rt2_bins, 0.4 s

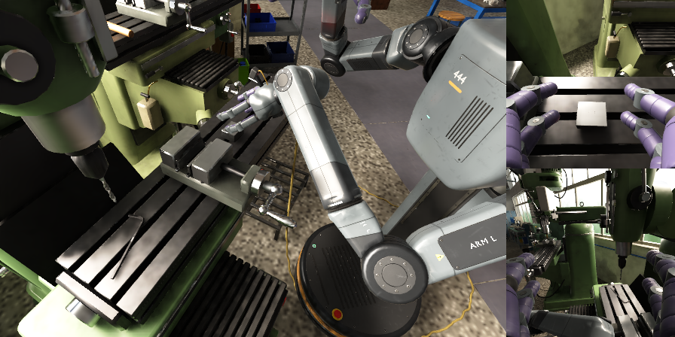R 463 -117 1439, 68 73 -7, 73 -69 -1, 151, tips 22 -87 176, 22 87 176, -22 87 176, -22 -87 176. L 589 -273 1075, 60 -50 -62, -64 -77 0, 92, tips 22 56 176, 22 -55 176, -22 -55 176, -22 55 176. Camera 670 401 1575, -14 -65 -74, -99 16 5

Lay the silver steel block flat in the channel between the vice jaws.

0 128 128 128 128 128 128 0 128 128 128 128 128 128 128 128 128 128 128 128 135 120 117 128 128 126 100 128 128 128 128 128 128 128 128 128 128 128 128
